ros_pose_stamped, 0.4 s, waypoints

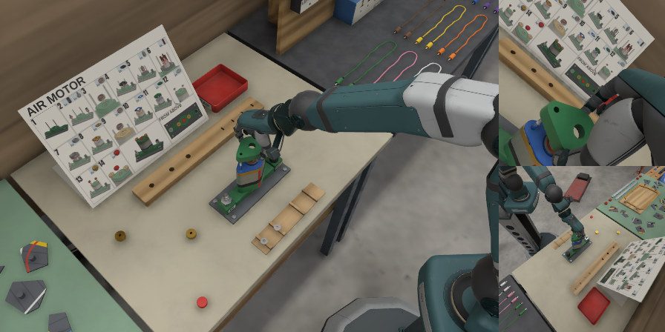R 488 -372 178, 6 -3 -100, 72 -70 6, 34, tips 17 13 125, 15 79 125, 7 45 63. Base. Camera 514 238 964, -2 -58 -82, -100 3 0
pose: {position: {x: 0.4885, y: -0.3724, z: 0.1780}, orientation: {x: 0.920, y: 0.390, z: 0.022, w: 0.024}}
gripper: {position: 0.0339}
thumb: {thumb_x: 0.0173, thumb_y: 0.0128, thumb_z: 0.1245}
index: {index_x: 0.0147, index_y: 0.0788, index_z: 0.1251}
middle: {middle_x: 0.0067, middle_y: 0.0447, middle_z: 0.0631}
base: {forward: 0.0000, left: 0.0000, turn_left: 0.000}

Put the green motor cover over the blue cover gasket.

pose: {position: {x: 0.4882, y: -0.3726, z: 0.1695}, orientation: {x: 0.918, y: 0.396, z: 0.016, w: 0.029}}
gripper: {position: 0.0190}
thumb: {thumb_x: 0.0173, thumb_y: 0.0398, thumb_z: 0.1185}
index: {index_x: 0.0181, index_y: 0.0524, index_z: 0.1191}
middle: {middle_x: 0.0067, middle_y: 0.0442, middle_z: 0.0638}
